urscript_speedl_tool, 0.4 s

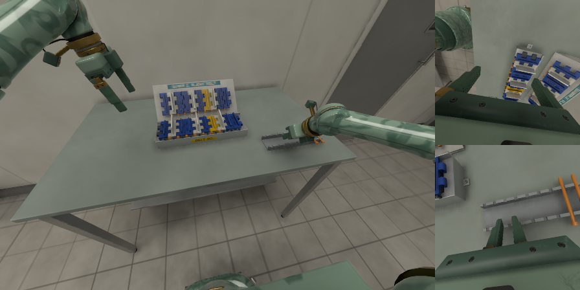R 302 419 459, -13 82 56, 98 1 21, 19. L -278 214 412, 20 98 4, -19 0 98, 110. Base. Head -11 46. Camera 1342, 0 72 70, 100 0 0

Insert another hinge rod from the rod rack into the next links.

speedl(in_tool([-0.041, 0.254, -0.041, -0.03, 0.00, 0.00]), a=5) # right
rq_move(210) # right
speedl(in_tool([0.000, 0.000, 0.000, 0.00, 0.00, 0.00]), a=5) # left
rq_move(0) # left
set_base([0.000, 0.000, 0.000])
set_head([0.00, 0.00])
